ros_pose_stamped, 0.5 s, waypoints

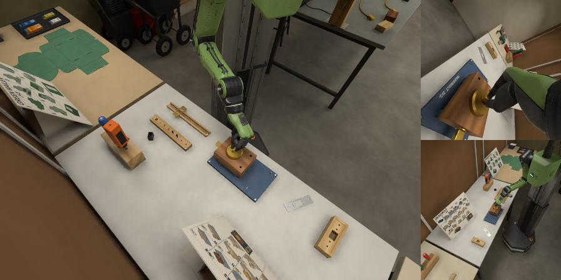R 355 -204 120, 23 -38 -90, 89 45 4, 0, tips 14 39 124, 17 55 126, 7 45 65, -10 43 57. Base. Camera 718 -422 806, -52 17 -84, 30 95 1
pose: {position: {x: 0.3555, y: -0.2043, z: 0.1195}, orientation: {x: 0.512, y: 0.828, z: -0.102, w: 0.203}}
gripper: {position: 0.0000}
thumb: {thumb_x: 0.0136, thumb_y: 0.0387, thumb_z: 0.1240}
index: {index_x: 0.0166, index_y: 0.0545, index_z: 0.1257}
middle: {middle_x: 0.0066, middle_y: 0.0449, middle_z: 0.0646}
ring: {ring_x: -0.0099, ring_y: 0.0426, ring_z: 0.0572}
base: {forward: 0.0000, left: 0.0000, turn_left: 0.000}

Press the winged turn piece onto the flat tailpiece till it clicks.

pose: {position: {x: 0.3556, y: -0.2042, z: 0.1168}, orientation: {x: 0.512, y: 0.829, z: -0.102, w: 0.203}}
gripper: {position: 0.0003}
thumb: {thumb_x: 0.0193, thumb_y: 0.0735, thumb_z: 0.1054}
index: {index_x: 0.0235, index_y: 0.0194, index_z: 0.1046}
middle: {middle_x: 0.0066, middle_y: 0.0446, middle_z: 0.0630}
ring: {ring_x: -0.0099, ring_y: 0.0430, ring_z: 0.0565}
